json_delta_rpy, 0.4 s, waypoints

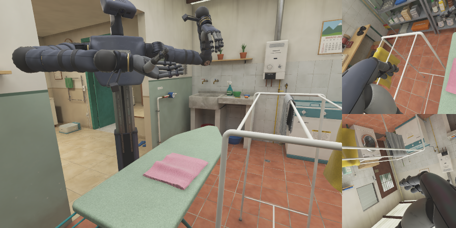R 582 170 1354, 52 80 30, -59 60 -54, 96, tips 15 -12 123, 21 106 124, 4 106 125, -13 107 122, -28 104 102. L 340 419 1418, 0 0 -100, -100 0 0, 96, tips 15 12 123, 21 -106 124, 4 -106 125, -13 -107 122, -28 -104 102. Camera 1171 -4 1323, -94 26 -23, 27 96 -3

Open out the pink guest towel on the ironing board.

{"right": {"position": {"x": 34.6, "y": -44.7, "z": -166.2}, "rotation": {"roll": -12.5, "pitch": 61.1, "yaw": -40.1}, "thumb": {"thumb_x": -0.1, "thumb_y": 0.1, "thumb_z": 0.0}, "ring": {"ring_x": 0.0, "ring_y": -0.1, "ring_z": 0.0}}, "left": {"position": {"x": -0.2, "y": -0.2, "z": 0.0}}}
